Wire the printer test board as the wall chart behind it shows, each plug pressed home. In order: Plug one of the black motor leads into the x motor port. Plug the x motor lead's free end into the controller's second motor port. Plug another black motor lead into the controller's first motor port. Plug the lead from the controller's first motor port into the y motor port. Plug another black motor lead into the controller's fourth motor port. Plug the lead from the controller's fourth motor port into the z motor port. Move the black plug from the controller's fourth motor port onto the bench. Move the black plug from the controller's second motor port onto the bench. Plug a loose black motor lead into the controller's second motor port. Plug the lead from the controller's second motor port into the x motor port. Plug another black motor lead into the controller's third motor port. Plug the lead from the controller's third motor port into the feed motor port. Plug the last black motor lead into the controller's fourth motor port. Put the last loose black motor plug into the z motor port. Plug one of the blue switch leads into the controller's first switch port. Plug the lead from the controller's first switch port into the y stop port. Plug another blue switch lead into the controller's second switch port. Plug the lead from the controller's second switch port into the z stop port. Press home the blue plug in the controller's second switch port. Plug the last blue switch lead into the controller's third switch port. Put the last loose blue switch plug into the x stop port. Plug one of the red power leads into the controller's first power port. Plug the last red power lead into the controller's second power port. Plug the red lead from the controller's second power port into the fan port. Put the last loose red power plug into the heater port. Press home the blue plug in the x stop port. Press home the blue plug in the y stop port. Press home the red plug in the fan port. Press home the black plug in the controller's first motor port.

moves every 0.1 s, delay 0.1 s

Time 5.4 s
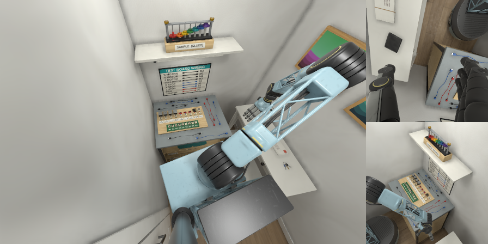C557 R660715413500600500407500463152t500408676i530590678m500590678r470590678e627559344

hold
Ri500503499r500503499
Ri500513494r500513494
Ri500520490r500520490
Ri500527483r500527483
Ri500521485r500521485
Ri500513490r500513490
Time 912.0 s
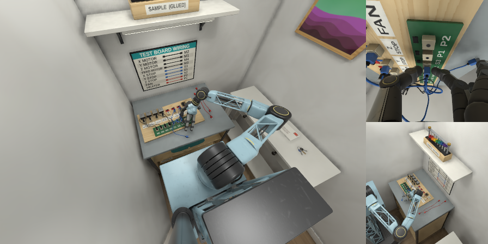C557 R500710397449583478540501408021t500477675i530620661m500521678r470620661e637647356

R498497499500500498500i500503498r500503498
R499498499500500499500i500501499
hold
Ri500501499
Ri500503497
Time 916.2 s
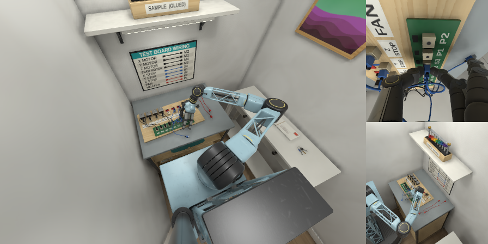C557 R500710398457586472540490409011t500482675i530604673m500516678r470599675e632640365

R502496501t500499499m500499499
R504492502t500499500m500499500
R507487503t500497500m500500499e504495496
R510483504t500498500
R511479506t500495500i500506496m500506500r500507496
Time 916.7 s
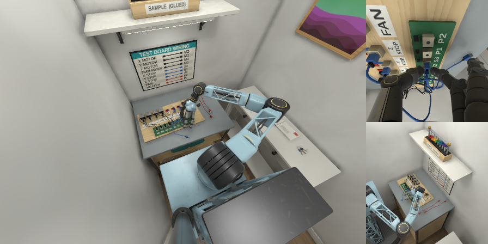C557 R502705399457586472540490409014t500480674i530604673m500517677r470598675e634638363

R510477506t500495501i500511492r500515491
R509479506i500511492r500515490e504490497
R509484504t500497501i500512491r500513490
R506490503i500511491r500512490
R502494502i500508493m500501500r500510492
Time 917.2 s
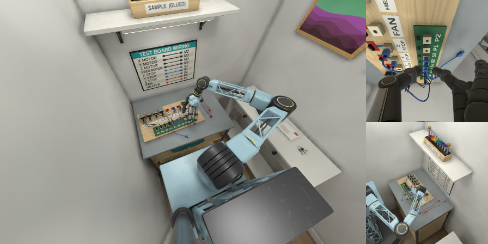C557 R507696401457586472540490409025t500475675i530618663m500523678r470616664e636633362

R500498501i500505496
Rr500503498
hold
hold
R502498496501500497500t500501500m500498500
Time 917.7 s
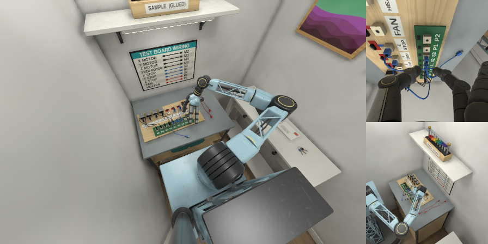C557 R507695402457586472540490409026t500475675i530625657m500524678r470625657e636632362

R505496491502501494500t500504499i500498502m500493498r500498502
R508495484504501490500t500501500i500499500m500498500r500500499
R509494480505501487500t500499501i500500499m500502501e499467502
R509494479505501486500t500498501i500502498r500502498
R508495479505502485500i500505496r500505496
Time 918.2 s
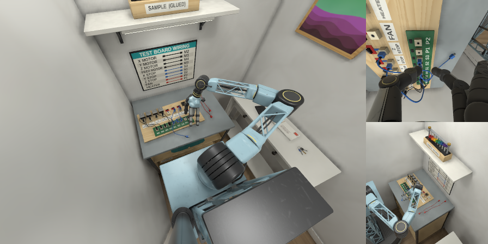C557 R511693395470593478537490408023t500475676i530620661m500522678r470621661e636622362

R507496480505502485500
R506496480505501485500i500503497r500503497
R505497482505501485500
R504499483505501485500e477468517
R501500483505501485500
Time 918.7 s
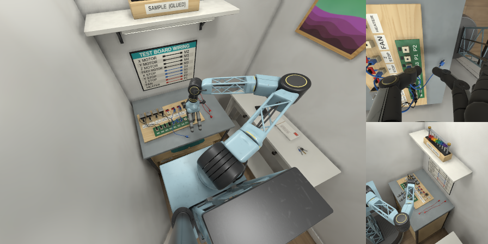C557 R515692385495599488531490406025t500475676i530624657m500523678r470625657e630601366

R500501483504501485500
R498501482505502485500e463474526
R497503481505502485500
R497506481505501485500
R496509482505501485500
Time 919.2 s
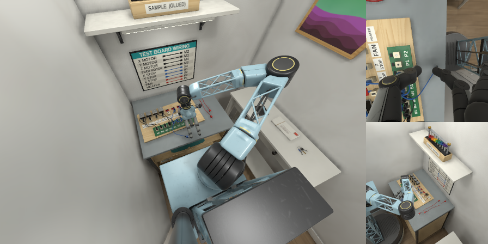C557 R515693376520598497526491404025t500475676i530625657m500523678r470625656e613588378

R495511481505502485500e446493532
R495512481505502486500
R494512483505501485500
R494511485505501485500
R492511487505501485500e436511526
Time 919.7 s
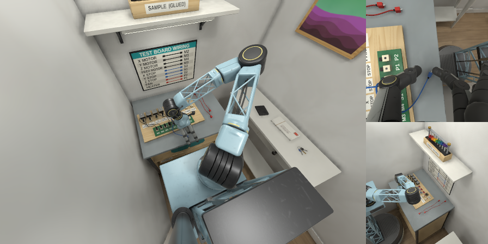C557 R513699367547588506521495402025t500475676i530625657m500523678r470625656e577584396

R492513489505502485500
R491515491505502485500
R491516493505502485500
R492519494505501485500e440526513
R493522496505501486500
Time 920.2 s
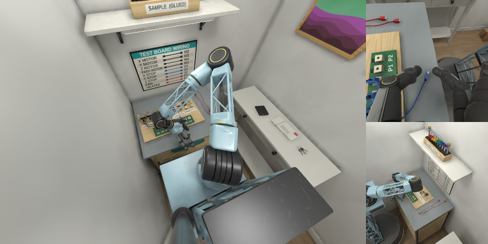C557 R510707362569572511517499402025t500475676i530625657m500523678r470625656e545595406

R493522497504501487500e444519504
R494519497504501489500e445506499
R496514498503501492500e456500497
R498509500502501495500e471498497
R500505500
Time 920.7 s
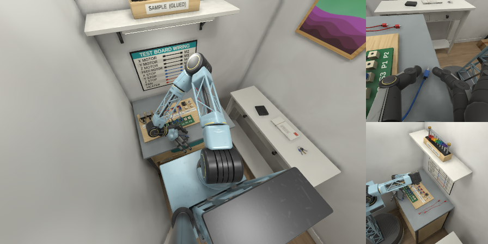C557 R508715362580558514516502401025t500475676i530625657m500523678r470625656e523600406

hold
hold
hold
R500504501499500500500
R500509501498500500500
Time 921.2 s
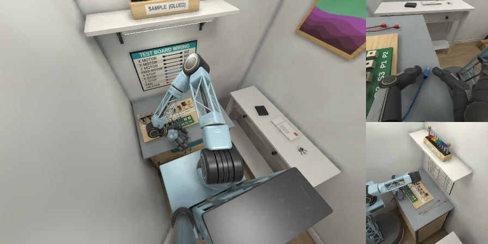C557 R508716361581557514515502401025t500475676i530625657m500523678r470625656e520600405

R500512501
R500511501499500500500t500501500m500498500
R501508500t500503499i500499501m500495498r500498502
R500506500t500501500i500501500m500498500r500500501
Rt500501500m500499500
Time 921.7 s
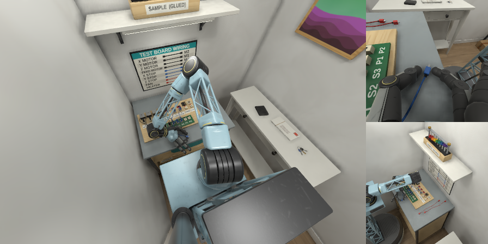C557 R508721362581557513515501401021t500476676i530624657m500520677r470625657e519604406

Rt500504501m500497501
R500504499t500504500i500499501m500496500
Rt500504500m500495500
Rt500506500m500495500
Rm500495500
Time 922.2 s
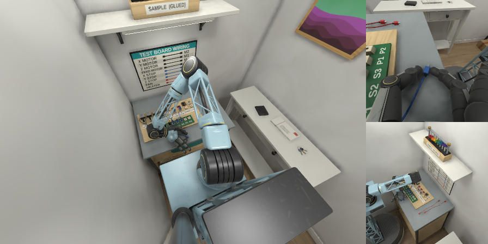C557 R508721362581556514515502401016t500477676i530624657m500516678r470623658e518604406

Rm500495500
Rt500507499m500499500
Rt500506498m500495498r500501499
Rt500512495i500497503m500485493r500498502
Rt500518492i500493506m500476488r500494505
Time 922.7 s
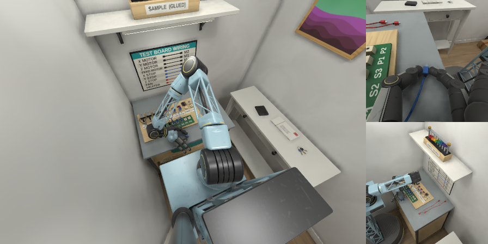C557 R508721362581556514516502401012t500478677i530624657m500513678r470623659e518603406

Rt500520492i500491508m500476488r500491507
Ri500492506r500491507
Ri500491506r500494504
Ri500494504r500498502
hold
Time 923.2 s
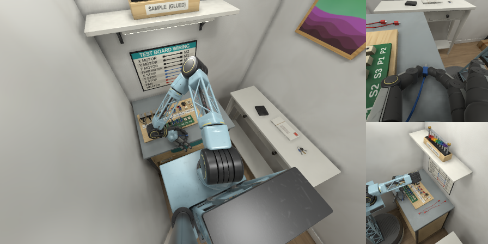C557 R508721362581556514516502401008t500479676i530607671m500510677r470608670e518604406

hold
Ri500503498r500499501
Rr500496502
R501501498
R502498498
R503492499t500518493m500477488r500496502
R505485501t500515494m500479489r500495503e503477496
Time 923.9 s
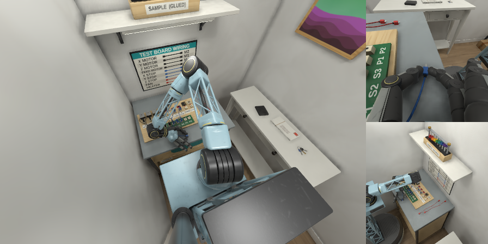C557 R508720362581557513515501401008t500480676i530604673m500511677r470604672e519603406

R509480503498497504500t500509497m500486494r500494503e505459492
R513477504498494507500t500507498m500489495
R512480504499494507500t500508497m500487494
R507491502499497504500m500488495r500498501
R501498501
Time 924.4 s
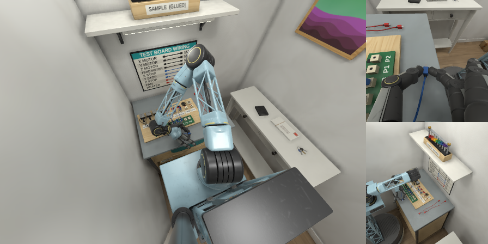C557 R512711364575564518522501403009t500480676i530604673m500512678r470597675e525585403

Rt500507498
Rr500499500
hold
hold
R507496503500500502500
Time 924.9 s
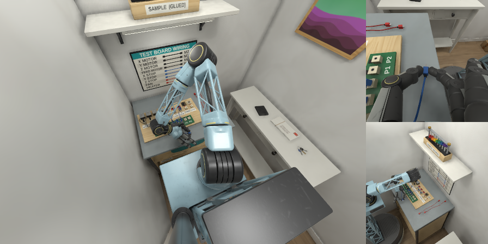C557 R513711364575564517522500403009t500480676i530604673m500512678r470595676e526585403

R515490507500500504500
R524484512499500506500t500509497m500487494r500499500
R529480515498501508500t500508497m500488494e559464485
R532479518498501509500
R532481519498501509500
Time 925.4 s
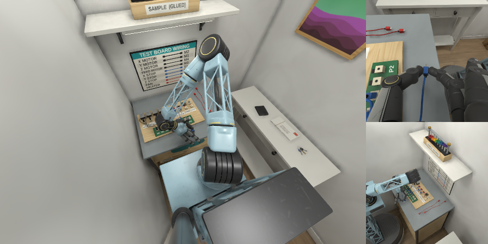C557 R521705368570570516522500402009t500480676i530604673m500512678r470594676e542574399

R529483518498500509500e560465471
R526484517498499509500m500486494e553462465
R527484517498498509500t500507498m500487495e541454457
R525483518498497510500e529446450
R523483519498497511500t500508497m500485494e523445446
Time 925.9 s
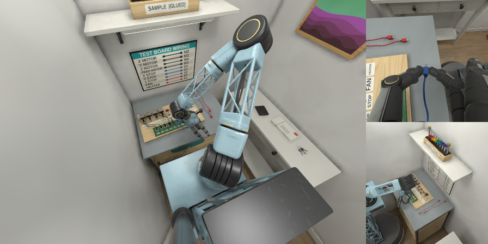C557 R536696377557581513523500403009t500480676i530604673m500512678r470594676e570553382

R523484521497496513500t500510496m500483492e518448444
R523485524496496514500t500512496m500481491e513452443
R521485527496495514500t500514495m500478489e510461448
R516488532497491511500t500515494m500476487
R512490536497487508500t500516493m500474486
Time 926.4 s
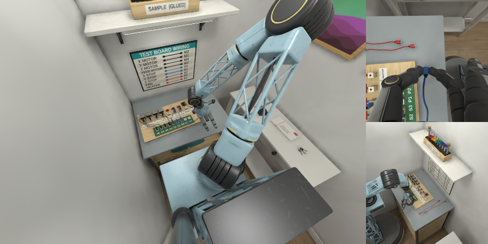C557 R548688390536593511531500405008t500481676i530604673m500512678r470594676e581527352

R507492539497486507500
R502492540497485506500
R497494539498485506500t500515494
R494496537498485506500
R490496532498485505500e518516507
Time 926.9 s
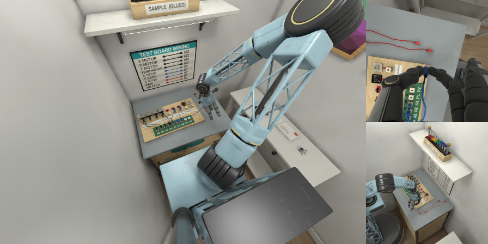C557 R549684410522597513554499416008t500481675i530604673m500512677r470594676e591531350

R488496527499485503500
R486498523500484501500
R486500521500484501500
R486501521499484501500
R487500521499485501500
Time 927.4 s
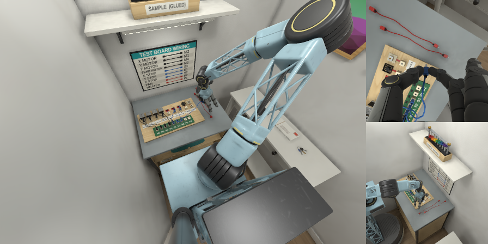C557 R542683424514598515575500434008t500481675i530604673m500512677r470594676e595538356

R487499521500485501500
R486498520500484501500
R487498519500484501500e508516510
R487498519500484501500
R486498518499484501500
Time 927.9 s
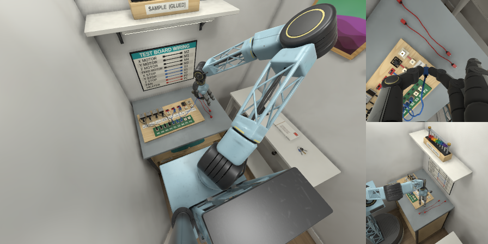C557 R535682434508598517591500458008t500481675i530604673m500512677r470594676e599545361

R484497516499484500500
R482497514499485500500
R481497512499485500500
R480497512499485501500
R479497511499484501500
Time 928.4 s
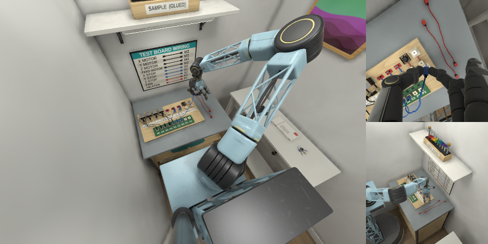C557 R527681441504599516598499483008t500481675i530604673m500512677r470594676e599551366

R478498509499484500500
R478498507499484500500
R477497505499484501500
R476497503499485501500
R476497504499485500500
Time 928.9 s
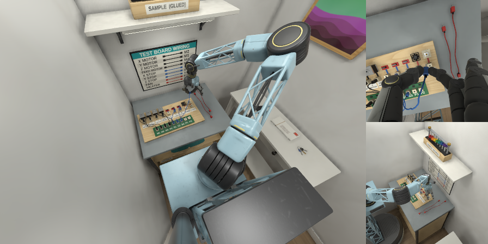C557 R515680446498599514599500515008t500481675i530604673m500512677r470594676e597558374

R475497504498484499500
R474496504498484499500
R473495504498485499500
R471495501498485499500
R471495499498484499500
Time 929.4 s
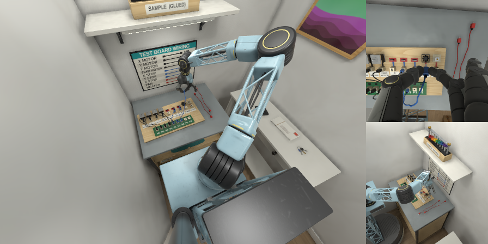C557 R501678448496599510591499541008t500481675i530604673m500512677r470594676e590563381

R471495496498484499500
R470495494498485499500
R468495490498485499500
R467495486497485498500
R468496481496485497500t500514495m500475487
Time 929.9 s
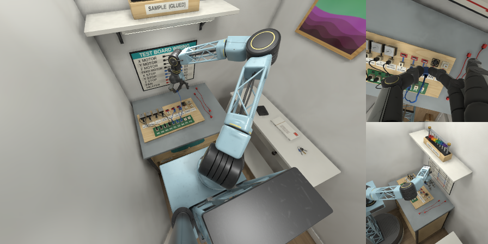C557 R485675444496600505576500565008t500481675i530604673m500512677r470594676e581567387

R468497478496486496500t500511496m500479489r500499500
R468498477497488496500t500506498i500503498m500486494r500499501
R470498478497490497500t500506498m500487494
R476499483497493498500
R485499489498495498500
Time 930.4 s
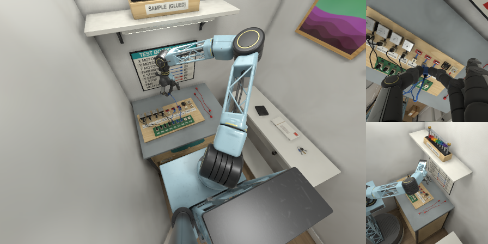C557 R470674433502600499560500580009t500480676i530604673m500512677r470594677e568567392

R493499495r500501499
R498500498
hold
hold
hold
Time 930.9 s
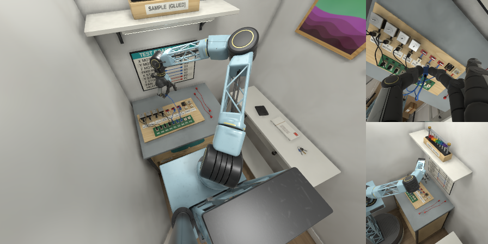C557 R467674431504600498557500582009t500480676i530604673m500512677r470594676e566568392

R499501496499502499500
R497504493497504497500
R494509488495507494500
R492513485494510492500
R493514484493511492500t500509497m500484493
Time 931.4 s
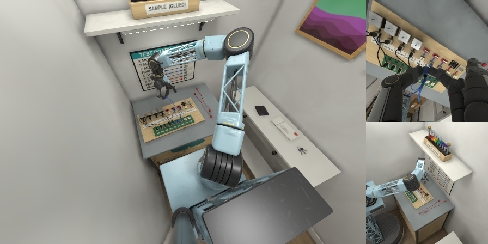C557 R465676427509599492563500577009t500480676i530604673m500512677r470595676e563568394

R496514485493511492500t500510496m500482491
R501515490493511492500t500512496m500479490
R503516493492511493500t500514495m500477488
R504517496492511494500t500515494m500475487
R505518498492511494500t500516494m500474486
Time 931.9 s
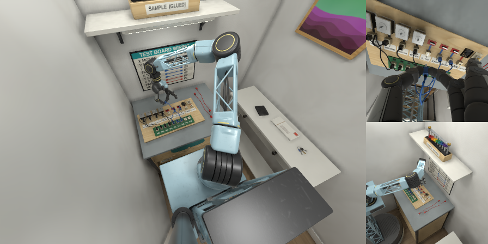C557 R465684421519595477578500563008t500480676i530604673m500511677r470595676e552573398

R507520499492512494500
R507523499492512495500
R507526498492510495500
R506528497493509495500
R504528498494507496500t500513495m500477488
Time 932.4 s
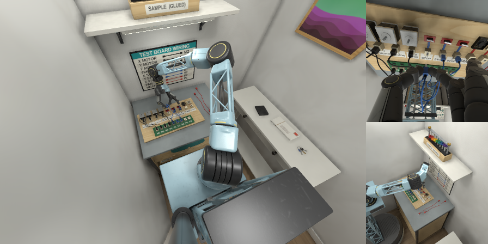C557 R469697419522588458589499545008t500480676i530604673m500511677r470595676e548587403

R504525500495505497500t500508497m500484493r500499501
R503519500496503499500t500506498m500487494
R502513499497502499500t500508497m500490496
R501506499t500510496m500487494
Rt500512495m500484493r500501499
